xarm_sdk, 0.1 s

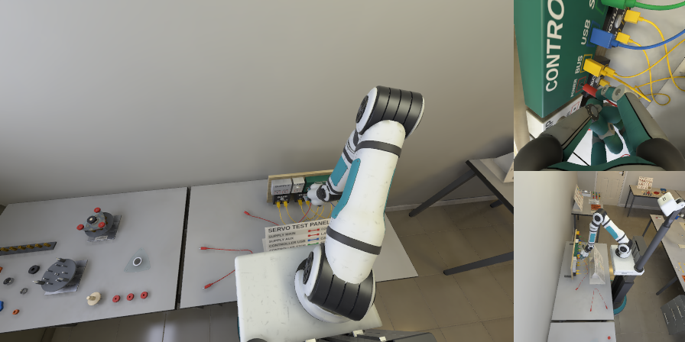R 478 -172 980, 44 -1 -90, -71 60 -36, 17, tips 0 32 88, 6 -4 143, -8 -8 126, -5 4 143, 18 4 103. Base. Camera 14 175 1875, 59 -9 -80, -14 -99 0
arm.set_servo_cartesian([477.5, -172.0, 979.8, -158.4, 15.1, -124.4])
arm.set_gripper_position(93)
arm.move_thumb(0.0, 32.4, 87.5)
arm.move_index(5.7, -3.8, 143.1)
arm.move_middle(-7.5, -8.0, 125.7)
arm.move_ring(-5.3, 3.8, 143.0)
arm.move_little(18.3, 3.7, 102.7)
base.move(0.0, 0.0, 0.0)

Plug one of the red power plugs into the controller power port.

arm.set_servo_cartesian([482.8, -172.7, 980.4, -158.2, 15.1, -124.3])
arm.set_gripper_position(137)
arm.move_thumb(0.0, 28.0, 99.9)
arm.move_index(-11.3, 5.0, 128.8)
arm.move_middle(-12.7, -17.9, 109.7)
arm.move_ring(8.1, -9.8, 128.1)
arm.move_little(19.9, 6.1, 92.9)
base.move(0.1, 0.0, 0.0)
